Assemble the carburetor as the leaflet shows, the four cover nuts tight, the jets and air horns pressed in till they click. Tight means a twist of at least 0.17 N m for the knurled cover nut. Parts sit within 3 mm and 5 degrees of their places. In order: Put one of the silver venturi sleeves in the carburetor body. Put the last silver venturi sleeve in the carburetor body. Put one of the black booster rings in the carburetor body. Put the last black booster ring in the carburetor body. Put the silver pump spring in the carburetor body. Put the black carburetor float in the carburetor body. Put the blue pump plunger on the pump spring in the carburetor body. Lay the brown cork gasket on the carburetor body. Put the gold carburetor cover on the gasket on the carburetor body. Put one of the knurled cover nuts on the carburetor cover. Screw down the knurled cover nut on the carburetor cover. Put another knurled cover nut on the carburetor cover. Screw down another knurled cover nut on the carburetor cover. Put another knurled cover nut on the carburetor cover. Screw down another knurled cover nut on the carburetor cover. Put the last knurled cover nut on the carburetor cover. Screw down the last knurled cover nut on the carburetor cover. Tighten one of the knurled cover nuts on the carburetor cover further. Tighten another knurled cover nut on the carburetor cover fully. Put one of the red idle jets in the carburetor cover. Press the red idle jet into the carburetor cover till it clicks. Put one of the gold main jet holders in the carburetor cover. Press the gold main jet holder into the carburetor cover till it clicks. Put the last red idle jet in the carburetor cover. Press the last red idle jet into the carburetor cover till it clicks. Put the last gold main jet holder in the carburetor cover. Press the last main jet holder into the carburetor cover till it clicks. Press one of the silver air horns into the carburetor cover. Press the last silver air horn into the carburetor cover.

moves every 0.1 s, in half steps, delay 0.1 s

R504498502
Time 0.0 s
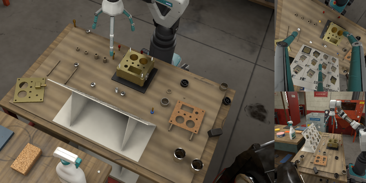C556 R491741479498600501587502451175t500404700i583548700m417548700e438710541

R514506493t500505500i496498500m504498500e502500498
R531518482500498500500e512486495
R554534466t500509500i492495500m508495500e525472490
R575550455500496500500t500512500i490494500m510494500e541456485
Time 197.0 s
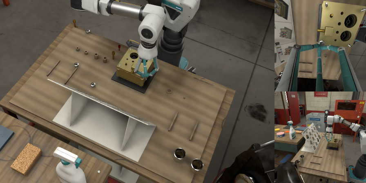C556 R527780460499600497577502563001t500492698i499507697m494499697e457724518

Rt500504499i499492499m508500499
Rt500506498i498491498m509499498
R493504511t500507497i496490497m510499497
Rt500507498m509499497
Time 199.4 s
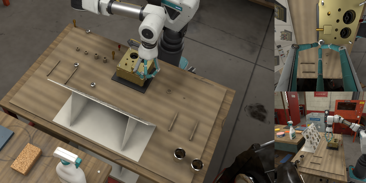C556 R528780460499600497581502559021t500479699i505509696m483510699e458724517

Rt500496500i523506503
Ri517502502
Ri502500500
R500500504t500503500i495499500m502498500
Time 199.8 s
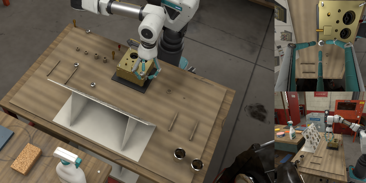C556 R527780460499600498581502559042t500475699i529514700m478513699e457724518

R493502514500502502500
R487504521i495498500
Rt500501500i498499500m501500500
Rt500505498i493496498m507497498
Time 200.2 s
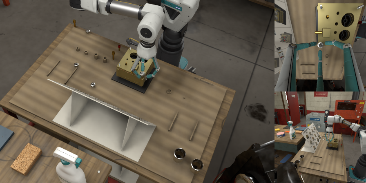C556 R525781462499600497581503558034t500478699i522512700m480511699e456724519

Rt500499500i498499500m501500500
R502500502502500500500t500498501m499501501
Ri501501501
hold
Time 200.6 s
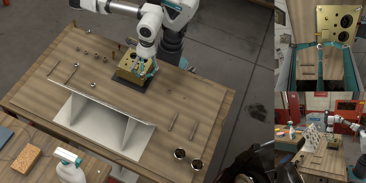C556 R525781463499600498582502558032t500477700i520511700m481511700e456724519

Rm499500500
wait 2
R500498500500478500500t500501500i499499500m501500500
R498498498500460500500t500504500i497498500m503498500
R498498498500462500500t500506500i493496500m507496500
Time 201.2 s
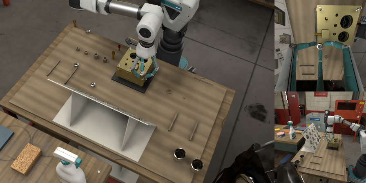C556 R525781463499600498578502562031t500478700i519511700m481511700e455725519

Rt500506500i495498500m504497500
Rt500506500i495497500m505497500
Rt500506498i493496497m507496497
Rt500516493i478487490m522487490
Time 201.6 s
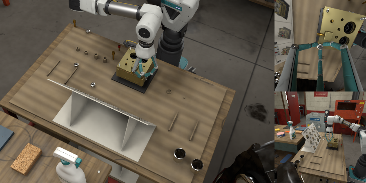C556 R524781462499600498569502572019t500485700i514508700m486508700e455726519

Rt500526488i466480482m534480482
R504498502500508502500t500528488i464479481m536479481
R504496502500518502500t500529488i462479480m537478480
R504496502500526500500i462478479m537477480
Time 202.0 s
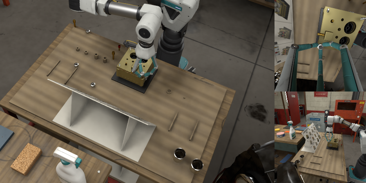C556 R525781462499600498572502570016t500487698i513507699m488509699e455726519

R504496502498532500500i461479478e498490506
R502496502498532500500i460480479m535476480
R502498502500532500500i459482479m534475480
R502498502500532500500m533474480
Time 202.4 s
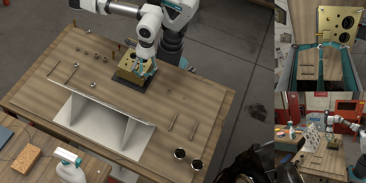C556 R525781462498600498582503557016t500487698i515505699m490510699e455724519

R502496502500530500500i458484479
R502496502500524500500i457485479m532472480
hold
Rt500525490i460489481m528471482
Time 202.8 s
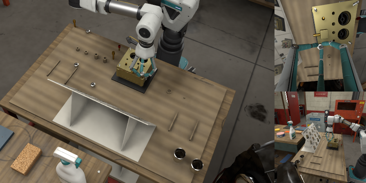C556 R525781462498600498589502545016t500487698i514504699m490511699e455724520

Rt500528488i457488478m531468479
Ri456489478m530468479
Ri456490479m530467479
Rt500521492i466492486m526479486
Rt500507498i488497497m508491497
Rt500499500i501500500m499500500
Rt500499500i501500500m499500500
R504498502t500499500i501501500m498500500
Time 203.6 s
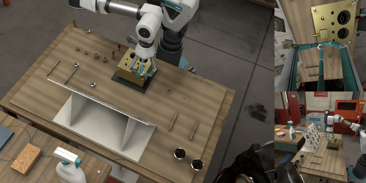C556 R525781462498600498590502544020t500485698i517504700m489512699e456723520

Rt500498499i500501499m498500499
Rt500494500i504504499m494502500
Rt500493501i504506500m493501500
Rt500496501i502505500m494500500
Rm497498500
